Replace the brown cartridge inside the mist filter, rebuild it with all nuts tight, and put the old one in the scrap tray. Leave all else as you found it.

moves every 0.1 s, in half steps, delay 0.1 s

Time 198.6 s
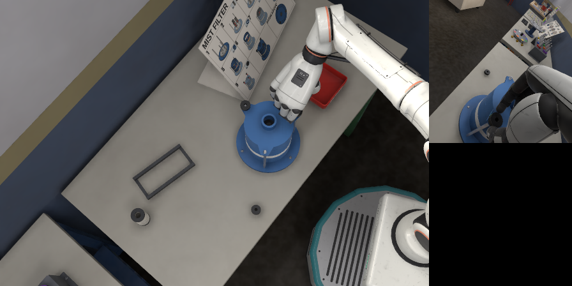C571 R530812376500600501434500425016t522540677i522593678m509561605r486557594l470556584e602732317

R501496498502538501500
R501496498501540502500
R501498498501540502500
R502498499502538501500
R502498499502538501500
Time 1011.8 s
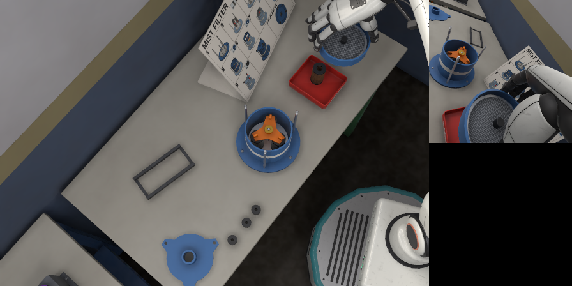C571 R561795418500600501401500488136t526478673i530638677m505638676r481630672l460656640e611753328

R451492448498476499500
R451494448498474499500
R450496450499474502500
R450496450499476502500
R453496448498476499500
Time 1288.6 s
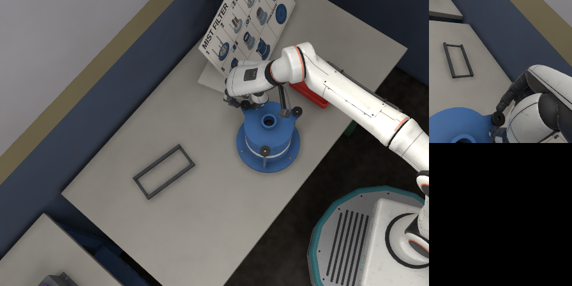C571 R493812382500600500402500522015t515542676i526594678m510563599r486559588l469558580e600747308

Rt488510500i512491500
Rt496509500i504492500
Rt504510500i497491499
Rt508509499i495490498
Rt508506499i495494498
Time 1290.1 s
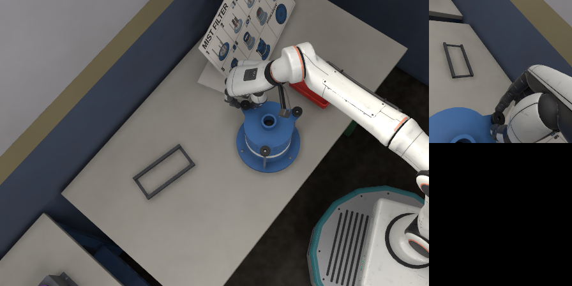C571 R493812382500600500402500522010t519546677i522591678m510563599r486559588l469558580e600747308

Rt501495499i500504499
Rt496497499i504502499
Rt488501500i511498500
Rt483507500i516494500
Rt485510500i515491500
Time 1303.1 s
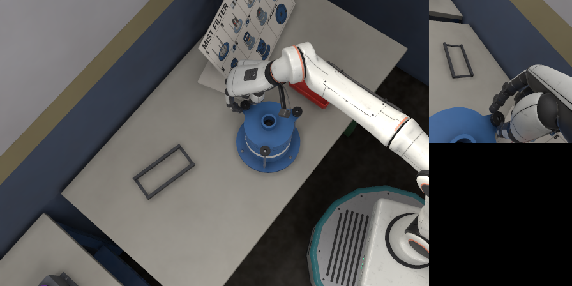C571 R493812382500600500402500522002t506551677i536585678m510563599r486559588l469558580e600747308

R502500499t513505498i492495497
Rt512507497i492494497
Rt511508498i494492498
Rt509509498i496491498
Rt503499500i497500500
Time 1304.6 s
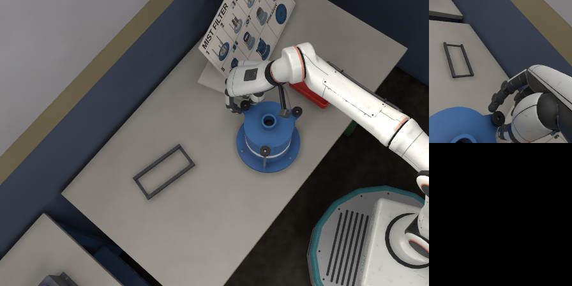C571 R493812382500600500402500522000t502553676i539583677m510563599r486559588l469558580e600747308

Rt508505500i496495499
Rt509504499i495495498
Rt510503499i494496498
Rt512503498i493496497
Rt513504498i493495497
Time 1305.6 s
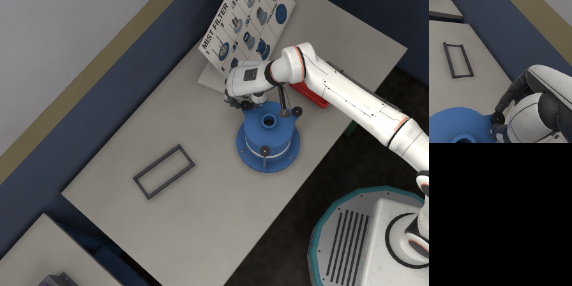C571 R493812382500600500402500522009t520547677i522591678m510563599r486559588l469558580e600747308

Rt500494499i500503499
Rt496496499i503502499
Rt489500500i510499500
Rt484506500i516495500
Rt484510500i515491500
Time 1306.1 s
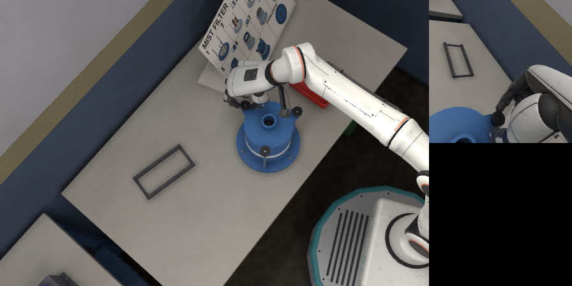C571 R493812382500600500402500522015t513542676i529593678m510563599r486559588l469558580e600747308

Rt491510500i509491499
Rt500509500i501491499
Rt506509499i495491498
Rt508509499i495491498
Rt508505500i496495499
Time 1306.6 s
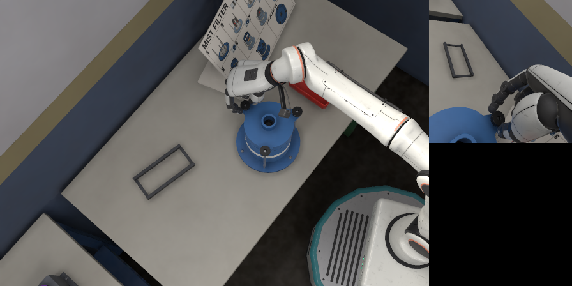C571 R493812382500600500402500522000t503554676i538582677m510563599r486559588l469558580e600747308

Rt509504500i496496499
Rt510504499i495496498
Rt511504499i493496498
Rt512504498i492496497
Rt513505498i492495497
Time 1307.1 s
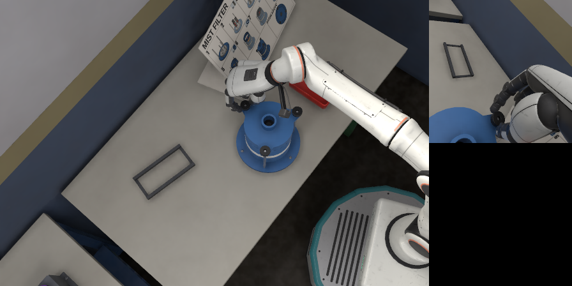C571 R493812382500600500402500522004t508550677i533587678m510563599r486559588l469558580e600747308

Rt513506497i493494497
Rt511508498i494492498
Rt509509498
Rt503499500i498501500
Rt501496499i500503499
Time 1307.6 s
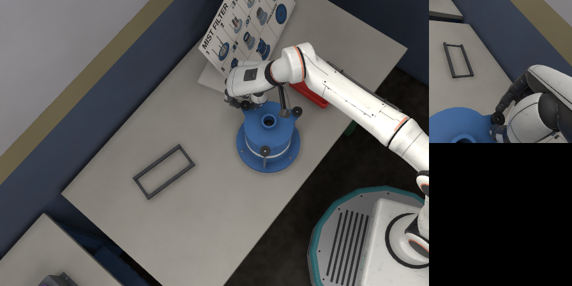C571 R493812382500600500402500522011t520545677i522592678m510563599r486559588l469558580e600747308

Rt498496499i501503499
Rt492499500i507500500
Rt485503500i513496500
Rt483508500i516492500
Rt488510500i512491500
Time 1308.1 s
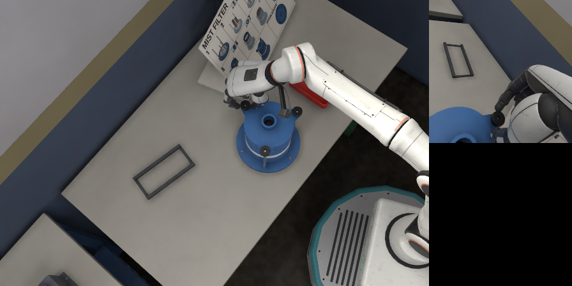C571 R493812382500600500402500522013t509544676i532592678m510563599r486559588l469558580e600747308

Rt496509500i504492499
Rt504510500i497491499
Rt508509499i495491498
Rt509506500i496494499
Rt508505499i496495498
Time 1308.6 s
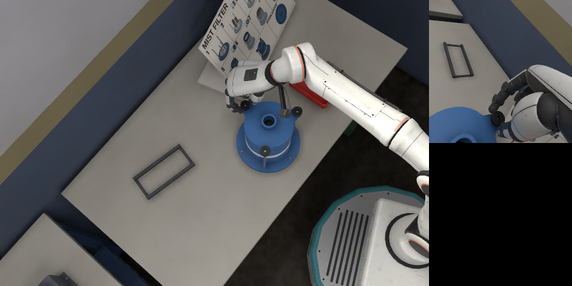C571 R493812382500600500402500522000t503554676i538582678m510563599r486559588l469558580e600747308

Rt509504499i495496498
Rt510504499i494496498
Rt511504499i493496498
Rt512505498i492495497
Rt513506497i493494497
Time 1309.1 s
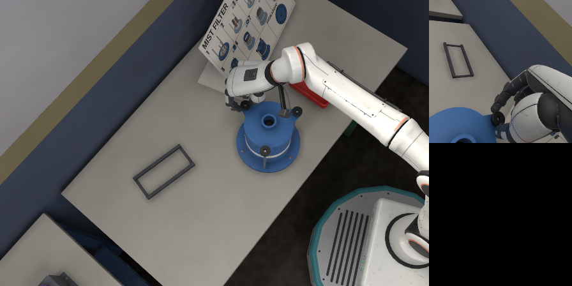C571 R493812382500600500402500522005t509549677i531587678m510563599r486559588l469558580e600747308

Rt512507497i493493497
Rt510507498
R502498499t504498500i497500500
Rt502496500i499503500
Rt501495500i500504500
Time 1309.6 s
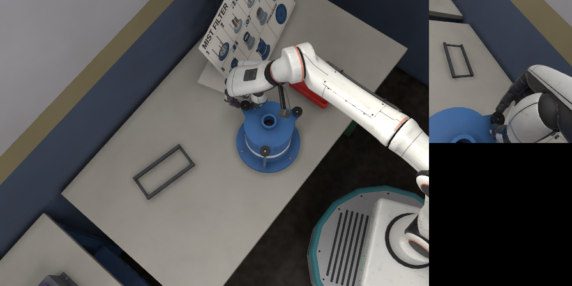C571 R493812382500600500402500522011t520545676i522592678m510563599r486559588l469558580e600747308

Rt495497500i504502500
Rt488501500i511499500
Rt483506500i516493500
Rt485509500i515491500
Rt492509500i507491499
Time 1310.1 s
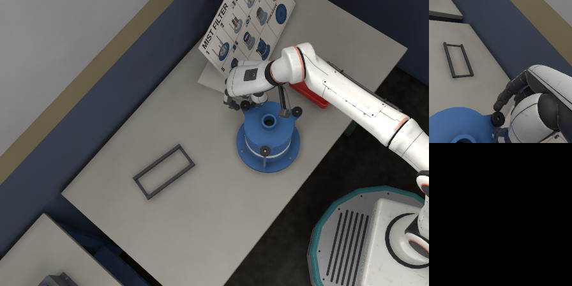C571 R493812382500600500402500522010t506545676i536590678m510563599r486559588l469558580e600747308

Rt501510500i499491499
Rt507510499i495491498
Rt509507500i495493499
Rt509505499i496495498
Rt509505499i495495498
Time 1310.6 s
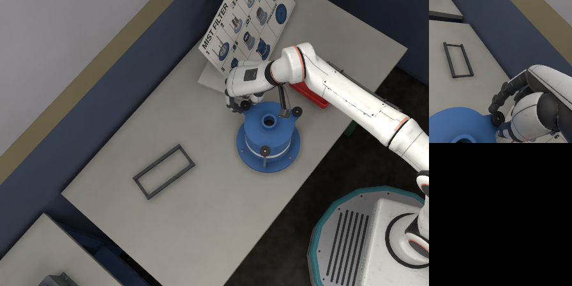C571 R493812382500600500402500522000t503553677i538583678m510563599r486559588l469558580e600747308

Rt510505499i495496498
Rt511505499i493496498
Rt513505498i493496497
Rt513505498i493496498
Rt511505498i494496498
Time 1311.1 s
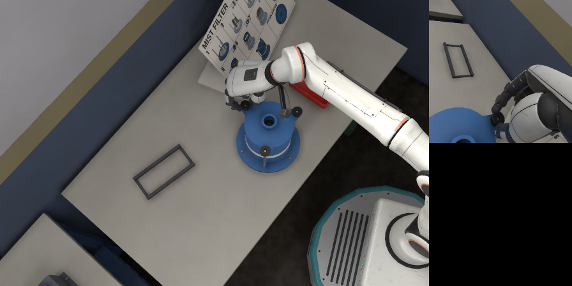C571 R493812382500600500402500522003t512550676i529586677m510563599r486559588l469558580e600747308

Rt509506498i494495498
Rt504497500i495503500
Rt502495500i498505500
Rt501493500i500507500
Rt498495500i502505500
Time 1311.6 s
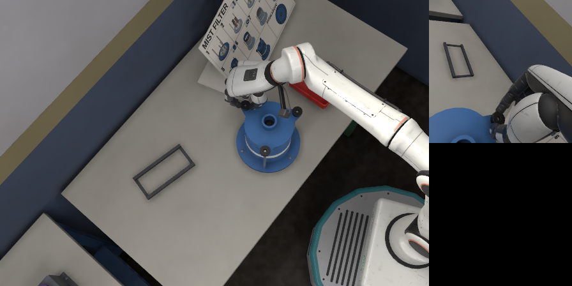C571 R493812382500600500402500522010t520545676i522591677m510563599r486559588l469558580e600747308

Rt491499500i508501500
Rt484504500i514496500
Rt483509500i516492500
Rt489509500i511491500
Rt498509500i503491500
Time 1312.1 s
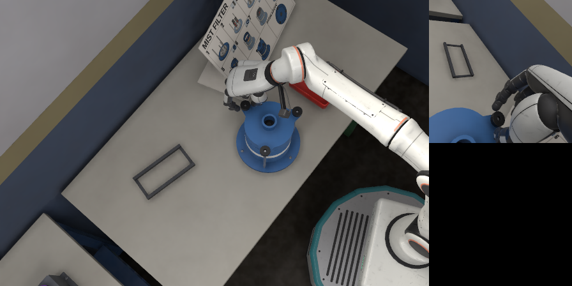C571 R493812382500600500402500522007t503547676i539589678m510563599r486559588l469558580e600747308

Rt505510499i496491498
Rt507509499i494491498
Rt508506500i496494499
Rt508505500i497495499
Ri496495498
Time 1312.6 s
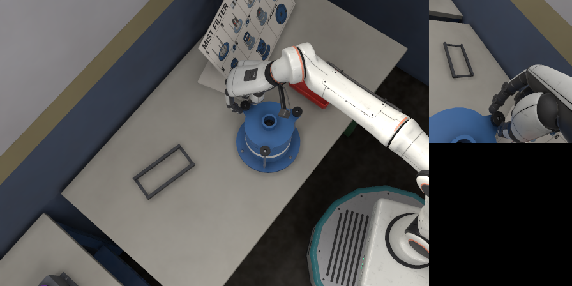C571 R493812382500600500402500522000t503553677i538582678m510563599r486559588l469558580e600747308

Rt509505499
Rt509505499i495496498
Rt509505499i495495498
Rt509505498i495495497
Rt508504499
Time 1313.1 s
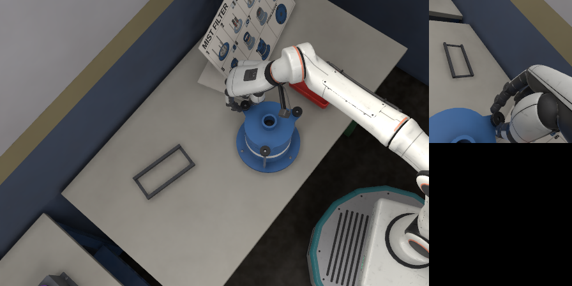C571 R493812382500600500402500522001t509552677i533585678m510563599r486559588l469558580e600747308

Ri497496498
Rt500496500i500503500
Rt498494500i502505500
Rt497494500i503505500
Rt496498500i504502500
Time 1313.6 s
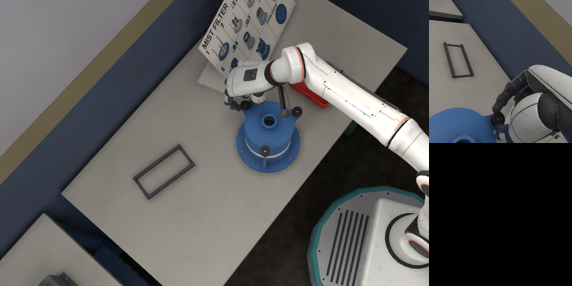C571 R493812382500600500402500522008t510547676i532590677m510563599r486559588l469558580e600747308

Rt494502500i506498500
Rt492506500i507495500
Rt493506500i506494500
Rt498507500i501494500
Rt505508500i497492499
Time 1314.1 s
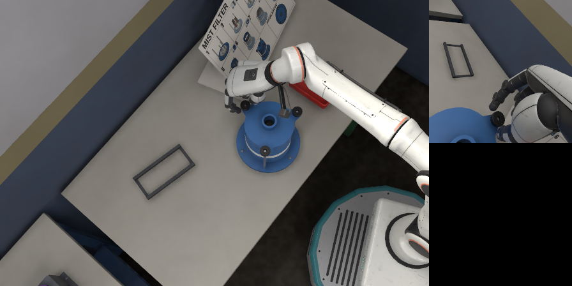C571 R493812382500600500402500522003t500550676i541586677m510563599r486559588l469558580e600747308

Rt508509499i494491498
Rt509506500
Ri496495499
Rt508505500
hold
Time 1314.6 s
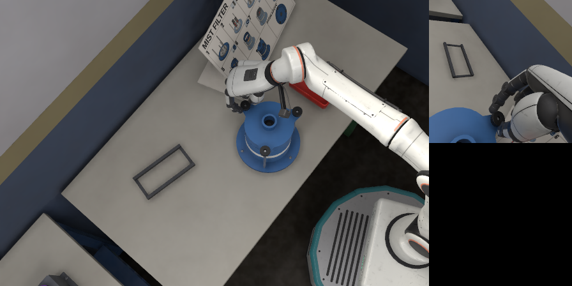C571 R493812382500600500402500522000t503553677i537583678m510563599r486559588l469558580e600747308

Ri498494498
Rt508506499
hold
R502500499i497495498
Rt507506499
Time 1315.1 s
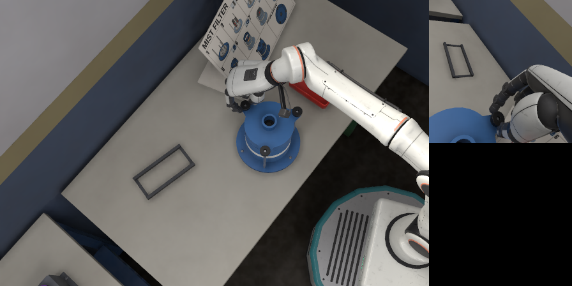C571 R493812382500600500402500522000t505552677i537583678m510563599r486559588l469558580e600747308

Rt505508499i497493498
Rt502504499i500496498
Rt498499500i503501499
Rt497497500i503503500
Rt501495500i500505500
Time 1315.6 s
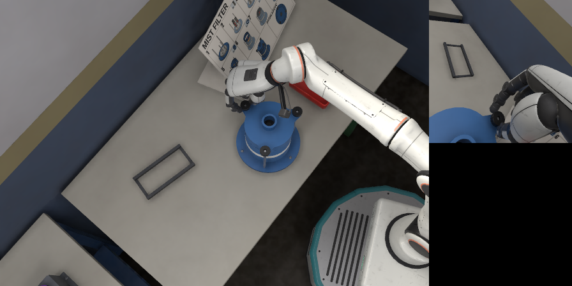C571 R493813382500600500402500522002t504551676i538585677m510563599r486559588l469558580e600747308

Rt508492500i493507500
Rt514492500i487507500
Rt515494500i486505500
Rt497502500i502499500m500500501r500500501
Rt501500500i500499500m499499504r500500503l501498503
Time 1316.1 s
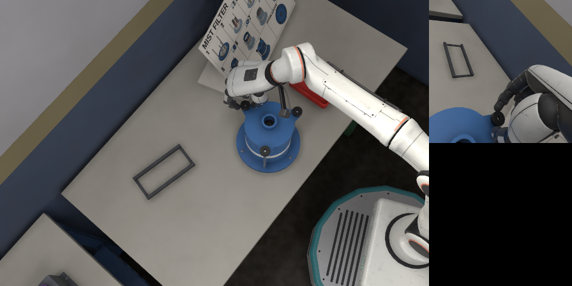C571 R493813382500600500402500522015t518542676i524594678m510563599r486559588l469558580e600747308

Rt505497500i496499500m499499506l501498504
Rt510494500i492502500m499499505r500500503l501498504
Rt508490500i495505500r500499502
Rt505491500
Rt502492500r500499501
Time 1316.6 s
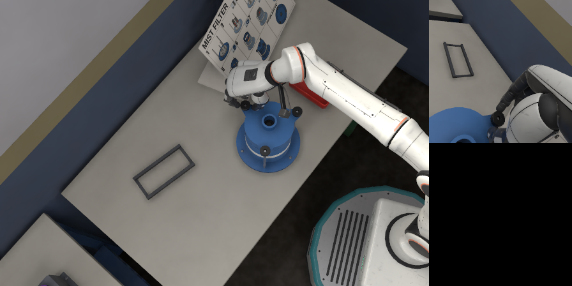C571 R493812382500600500402500522021t523536676i522596678m509562605r486558593l470555585e600747308

Rr500499501
Rt498501500
Rt497503500
Rt497504500
Rt498503500
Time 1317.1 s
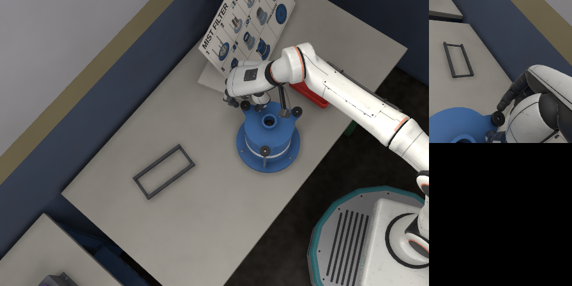C571 R493812382500600500402500522025t522534676i522598678m509562605r486557594l470555585e600747308

Rt499502500
hold
R501494498
R502492499
R502490499
R502490501
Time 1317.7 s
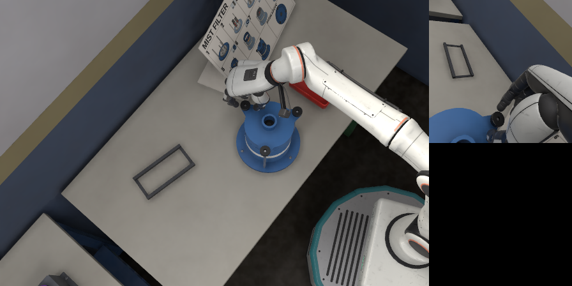C571 R493812382500600500402500522023t521535676i522598678m509562605r486557594l470555585e600747307

R502490501t500499500
R502490501500496500500
R502490499500490500500
R502490499500482500500
R500490500500474500500
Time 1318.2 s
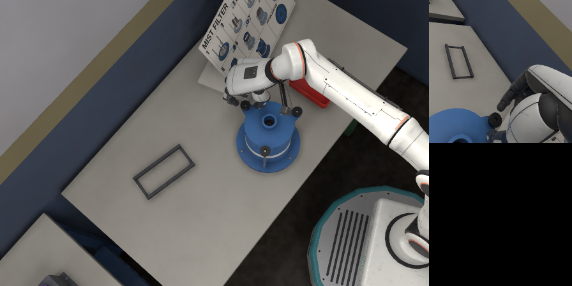C571 R493809382500600500401500517024t521535676i522598678m509562605r486557594l470555585e599748309

R500490500499470502500
R500490500498470501500
R502490501498470499500
R500492500500470500500
R501492498500468500500
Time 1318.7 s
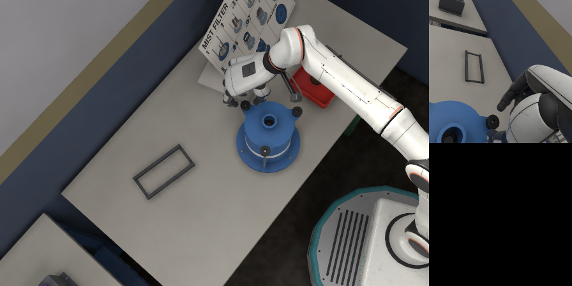C571 R493807382500600501401500488024t521535676i522598678m509562605r486557594l470555585e594751316

R500490500498468499500
R500490500498470499500
R500490500498470499500
R501492498498476499500
R502494499498482499500
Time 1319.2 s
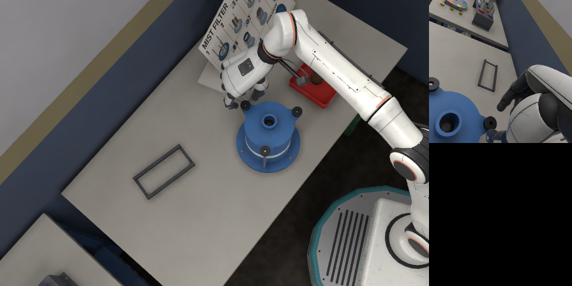C571 R493804382499600501408500460024t521535676i522598678m509562605r486557594l470555585e588757324

R502496499498490499500
hold
R502498499
hold
hold
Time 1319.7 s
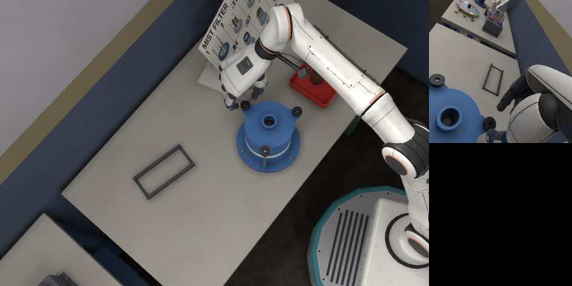C571 R493804382500600500411500454024t521535676i522598678m509562605r486557594l470555585e586758326

Rt500497501i500506501m500500503
Rt500483503i502518503m499502523
Rt500466502i507537502m498528556
Rt501460499i507537499m497562566
Rt501466496i508529497m499574546
Ri506516496m502554517
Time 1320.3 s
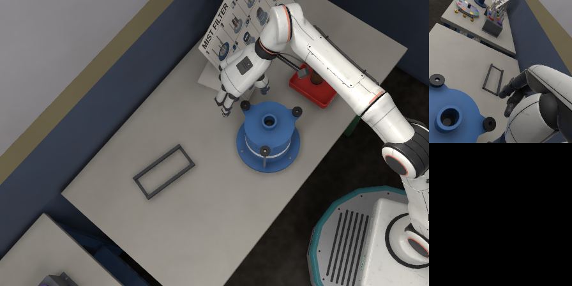C571 R493804382500600500411500454116t522492677i529641679m506617677r486557594l470555585e586758326

Rt500492498i504508498m503532501
hold
Rt500501500i501496501m501500499
Rt500507501i501488501m500489499
R502500499t500512501i500485501m500488500
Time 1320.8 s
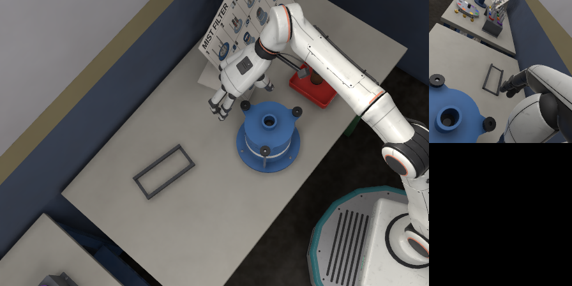C571 R493804382500600500411500454134t522487676i534643678m509642678r486557594l470555585e586758326

R502502499t500515501i500488500m500488500
R502502499t500513500i500488500m500487500
R502502499t499513500i500488500m500488500
R504502499t500512500i500488500m500488500
R505502497t500513500i500488500m500488500
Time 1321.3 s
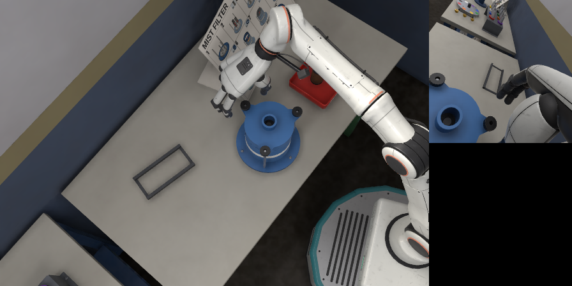C571 R493805382500600500411500454093t521508677i534622678m509623678r486557594l470555585e587758326

R503502497t500511500i500488500m500488500
R502504499t500510500i500488500m500488500
R502504499t500510500i500488500m500488500
R502504499t500510500i500488500m500488500
R502506499t500510500i500495500m500495500
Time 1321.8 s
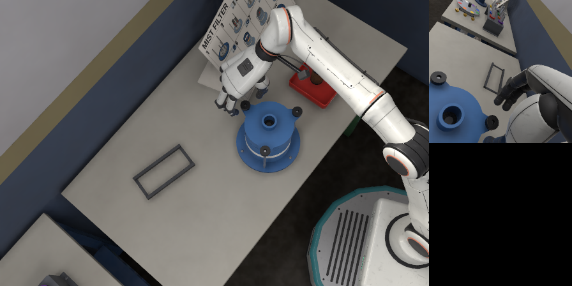C571 R493807382500600500411500454056t521525677i534603678m509603678r486557594l470555585e587758325

R502508499t500504500m501500500
R501508496t500505499i500496499m500496499r500500499l500500499
R501508496t500499500i500498500m500499500r501500500l500501500
R503508497t500504500m500497500r500500501l500501500
R502508499t501512498i499495499m500496499r500500498l500500499
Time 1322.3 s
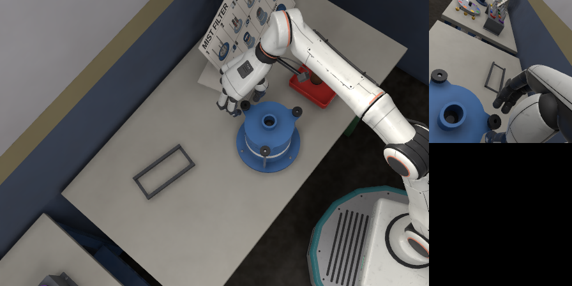C571 R493810382500600500411500454047t521531676i534599678m509599678r486557594l470556584e587757325

R502508501t500501500i501500500m500499500r499500500l500499500
R502510501t500502500i500499500m500498500
R502508499t499496501i500503501m500502501r500500501l500500501
R502504499
Ri500501500
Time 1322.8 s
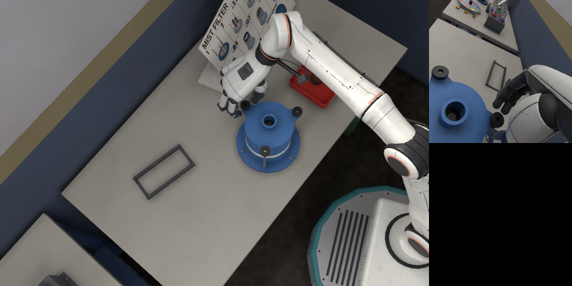C571 R493812382500600500411500454042t521535676i533598678m509598678r486557594l470555585e587757325

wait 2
Rt500504500i500495500m500496500
Rm500495500
Rt500504500i500495500m500495500
Rt500503500i500495500m500495500
Rt500503500i500495500m500495500
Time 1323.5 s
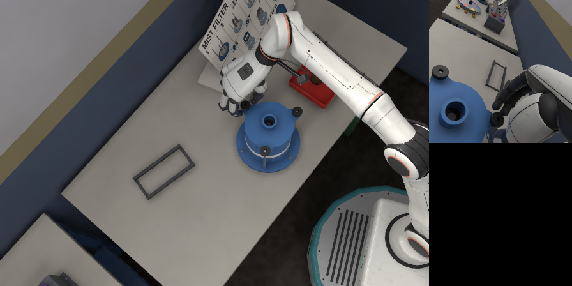C571 R493812382500600500411500454032t522539676i534592678m509593678r486557594l470555585e587757325

Rt500503500i500495500m500495500
Rt500503500i500495500m500495500
Rt500504500i500495500m500495500
Ri500495500m500500499
Ri500498499m500498499
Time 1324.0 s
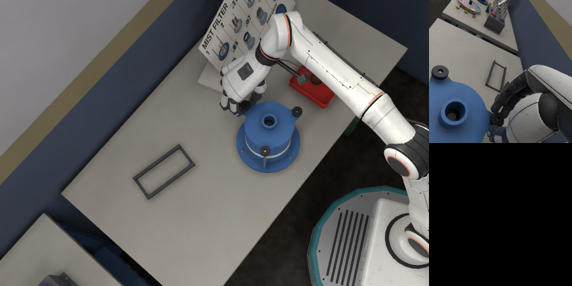C571 R493812382500600500411500454023t522543677i534586679m509588678r486557594l470555585e587757325

Rt501516495i498492497m499491496r500501497l500500497
Rt502525491i498488495m499486494r500500496l501501496
Rt502524492m499487495r500500496
Rt502526492i498486496m500486495r500500496l501501496
Rt503527491i497486495m500485494r500500496
Rr500501496l500501497
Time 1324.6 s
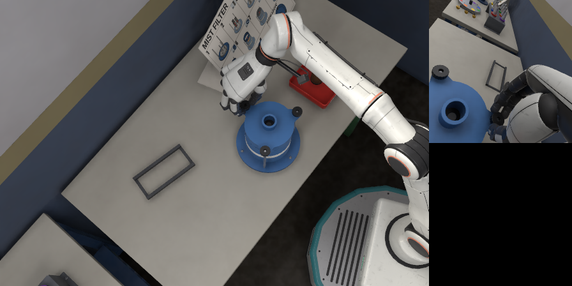C571 R493812382500600500411499454019t522545676i534584678m509586678r486557588l470557579e587757325

Rr500501496l500501497
hold
Rr500501496l500501497
hold
Rr500501497l500501497
